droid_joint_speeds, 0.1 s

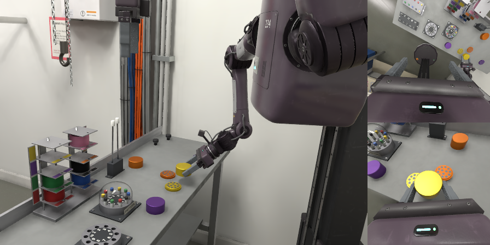R joints 24 74 -121 87 57 -12 -95, 283 -460 861, 76 2 -64, 2 -100 0, 66. L joints 159 -4 -136 95 -28 65 -163, 442 -31 1364, 0 0 -100, 0 -100 0, 110. Torso joints 919. Base. Camera 312 738 1424, -1 -96 -29, -100 -1 6

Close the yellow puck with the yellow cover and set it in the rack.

[0.11, -0.21, 0.16, 0.11, -0.23, -0.26, -0.15, 0.49, 0.01, 0.00, 0.01, 0.00, 0.00, 0.00, 0.01, 0.00, 0.000, 0.000, 0.000, 0.00]
